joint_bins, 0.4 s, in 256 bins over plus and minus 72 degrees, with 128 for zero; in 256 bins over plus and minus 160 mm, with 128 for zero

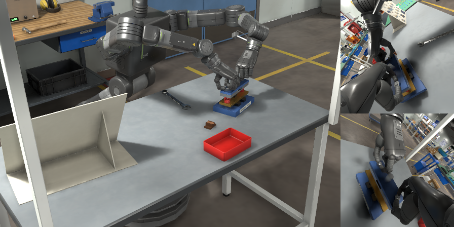R joints 132 28 -126 100 92 -37 41, 566 -64 99, 0 0 -100, 85 53 0, 4, tips 18 34 106, 18 60 108, 7 44 63, -10 41 57, -21 40 52. L joints 106 30 -92 75 122 -65 -48, 566 61 100, 0 -1 -100, -3 100 -1, 4, tips 18 -33 106, 18 -60 108, 7 -44 63, -10 -42 57, -22 -42 51. Torso joints 179. Base. Camera 1408 -1533 909, -54 69 -47, 80 60 -4

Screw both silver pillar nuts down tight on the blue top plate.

127 113 134 129 109 84 210 0 128 127 129 128 128 129 128 128 128 127 129 127 128 129 127 124 101 135 81 135 76 57 0 128 128 128 128 128 128 128 128 128 128 127 127 128 128 128 128 128 128 128
